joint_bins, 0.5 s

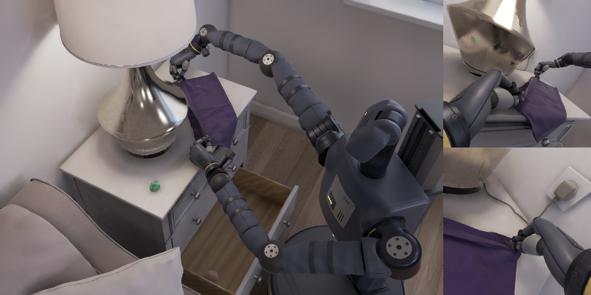R joints -38 106 4 31 -15 62 125, 433 -785 769, 12 12 -99, 98 -17 10, 0, tips 15 45 125, 25 47 125, 7 52 127, -10 43 56, -22 42 51. L joints 71 -20 -90 60 105 -3 28, 417 -430 767, -43 -83 -36, -78 54 -32, 0, tips 18 -43 125, 26 -52 126, 6 -45 125, -10 -43 55, -22 -42 51. Torso joints 408. Camera 692 661 2007, -19 -63 -75, -96 28 1

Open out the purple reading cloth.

81 138 150 105 150 140 120 1 128 128 128 128 128 128 128 128 128 128 128 128 128 128 128 123 128 135 125 125 125 125 0 128 131 129 128 128 128 128 127 128 128 128 128 128 128 128 128
